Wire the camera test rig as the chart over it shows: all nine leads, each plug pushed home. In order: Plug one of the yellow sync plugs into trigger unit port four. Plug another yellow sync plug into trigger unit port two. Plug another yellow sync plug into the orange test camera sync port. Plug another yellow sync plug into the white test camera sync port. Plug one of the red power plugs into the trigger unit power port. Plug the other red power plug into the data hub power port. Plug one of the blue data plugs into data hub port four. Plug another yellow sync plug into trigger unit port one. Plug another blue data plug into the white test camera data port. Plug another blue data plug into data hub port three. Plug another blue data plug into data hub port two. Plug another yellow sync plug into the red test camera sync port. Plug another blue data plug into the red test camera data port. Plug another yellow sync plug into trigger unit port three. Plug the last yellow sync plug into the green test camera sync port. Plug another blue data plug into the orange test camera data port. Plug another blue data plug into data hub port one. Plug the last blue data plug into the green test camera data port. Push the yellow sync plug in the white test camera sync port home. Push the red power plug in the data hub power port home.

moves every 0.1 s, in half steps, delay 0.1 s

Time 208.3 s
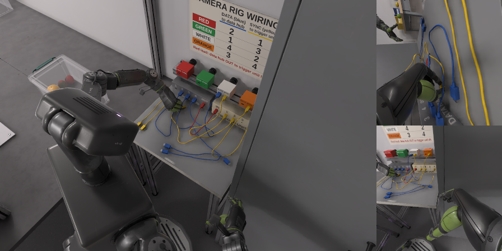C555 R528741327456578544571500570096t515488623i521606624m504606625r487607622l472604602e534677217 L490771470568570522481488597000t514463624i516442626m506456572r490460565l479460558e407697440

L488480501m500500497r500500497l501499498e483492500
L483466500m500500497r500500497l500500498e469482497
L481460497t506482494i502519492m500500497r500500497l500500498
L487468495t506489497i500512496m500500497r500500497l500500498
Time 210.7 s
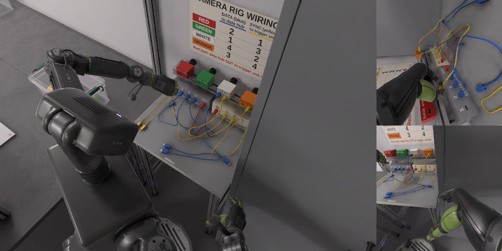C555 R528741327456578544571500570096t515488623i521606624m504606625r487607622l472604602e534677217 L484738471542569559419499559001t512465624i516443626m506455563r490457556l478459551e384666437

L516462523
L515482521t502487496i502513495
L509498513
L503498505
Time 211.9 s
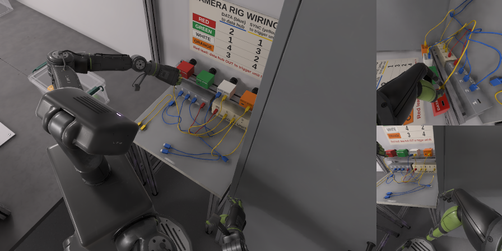C555 R528741327456578544571500570096t515488623i521606624m504606625r487607622l472604602e534677217 L488730477541570559418500557001t511465624i516443626m506455563r490457556l478459551e384670437

hold
hold
L502498499498494501500
L504496499497488502500
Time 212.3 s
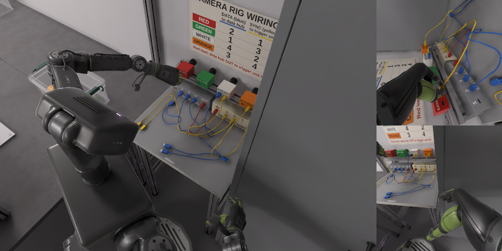C555 R528741327456578544571500570096t515488623i521606624m504606625r487607622l472604602e534677217 L488730477541570559418500557001t511465624i516443626m506455563r490457556l478459551e384670437

L507496500495488503500
L508496501497488502500
L504496502498492501500
hold
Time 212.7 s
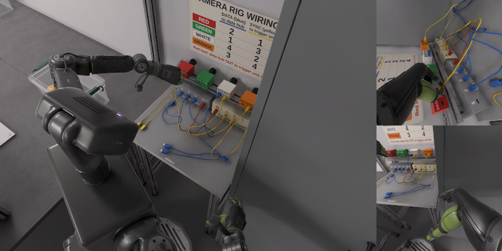C555 R528741327456578544571500570096t515488623i521606624m504606625r487607622l472604602e534677217 L489730478534572560413500550001t511465624i516443626m506455563r490457556l478459551e385674437

hold
hold
hold
L502496499
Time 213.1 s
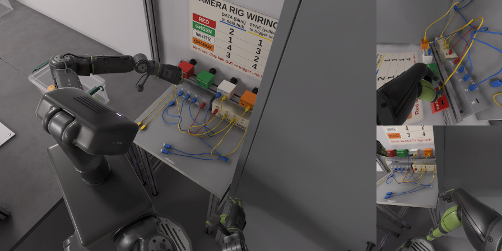C555 R528741327456578544571500570096t515488623i521606624m504606625r487607622l472604602e534677217 L489730478534572560413500549001t511465624i516443626m506455563r490457556l478459551e385675437

L504496502
L505498504
L505498504
L503496505
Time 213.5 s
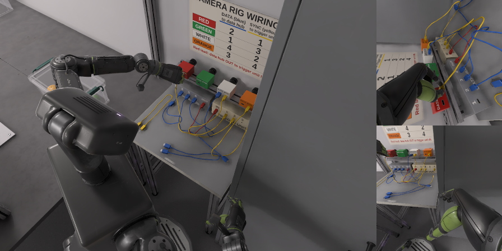C555 R528741327456578544571500570096t515488623i521606624m504606625r487607622l472604602e534677217 L490730478534572560413500549001t511465624i516444626m506455563r490457556l478459551e386677437

L505496507
Lt503486495i502513495
Lt504483494i503516494
Lt504480493i503518493
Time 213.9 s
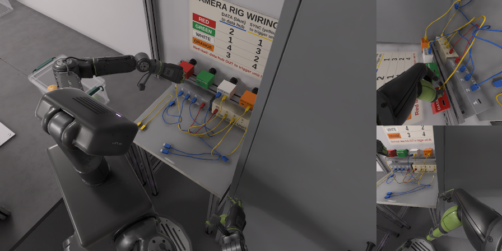C555 R528741327456578544571500570096t515488623i521606624m504606625r487607622l472604602e534677217 L491730479534573560413500549001t511465624i516444625m506455563r490457556l478459551e387679437

Lt504478492i504520492
Lt504476491i504523490
Lt505473489i505525488
hold
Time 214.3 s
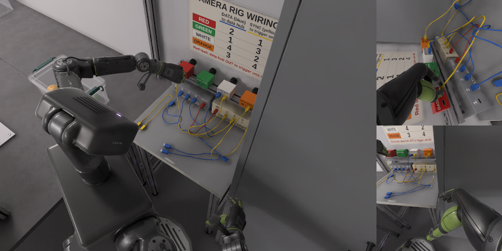C555 R528741327456578544571500570096t515488623i521606624m504606625r487607622l472604602e534677217 L491730479534573560413500549000t511464624i516444626m506455563r490457556l478459551e387679437

hold
L502498510500502500500t508471487i505527486
L504498519500506500500t508468485i505529484
L504496524500508500500t508468485
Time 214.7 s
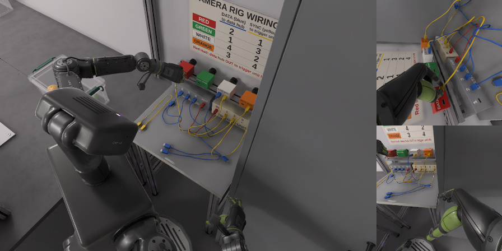C555 R528741327456578544571500570096t515488623i521606624m504606625r487607622l472604602e534677217 L491730480534573560413500549000t510464624i517445625m506455563r490457556l478459551e387680437

L505498528502508499500i505530483
L508498533502508499500
L511498536503506498500t507470486i505531483
L510500535503502498500
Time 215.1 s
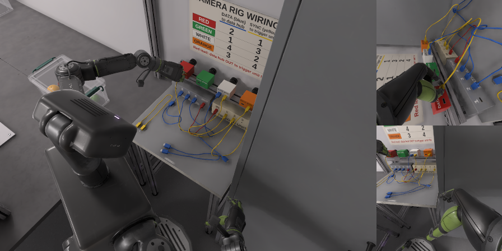C555 R528740326456578545571500570096t515488623i521606624m504606625r487607622l472604602e534677217 L491730482537574556417500555000t512462623i518443626m506455563r490457556l478459551e389685437

hold
hold
L503498522
L504500509504490499500
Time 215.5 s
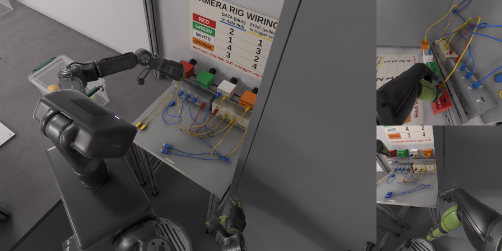C555 R528741326456578545571500570096t515488623i521606624m504606625r487607622l472604602e534677217 L492730483539573556418500557000t515462623i517442626m506455563r490457556l478459551e390687437

L503500498503482500500
L503500498502486499500
hold
L501498502
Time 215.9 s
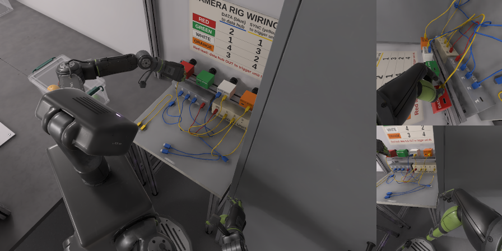C555 R528741327456578544571500570096t515488623i521606624m504606625r487607622l472604602e534677217 L492730482534573559413499550000t514463624i516443626m506455563r490457556l478459551e388683438

hold
Lt505476490i505525489
Lt501492497i501509497
Lt500501500i500499500
Lt500503500i500497500
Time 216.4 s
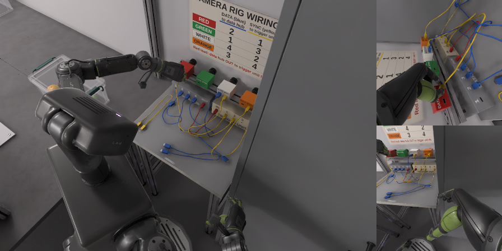C555 R528741327456578544571500570096t515488623i521606624m504606625r487607622l472604602e534677217 L492730482534573560413500550000t513464624i516442626m506455563r490457556l478459551e388683438

Lt500504500i500495500
Lt501506500i499494499m500501505r500501502l500500503
Lm500501504r500502506l500501503
Li499498500m500501507r500501504l501502506
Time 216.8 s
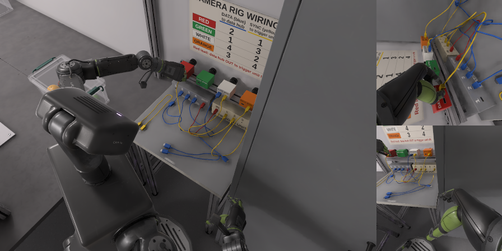C555 R528741327456578544571501570096t515488623i521606624m504606625r487607622l472604602e534677217 L493730483534572560413500550008t514469624i515437625m507455565r490458557l478459552e389683438

L497496495m500500503l500501503
L491490491t501500500m500502505r500500502l500500503
L486484488i500501500m500501504l500500502
L475482481500504500500r500500502
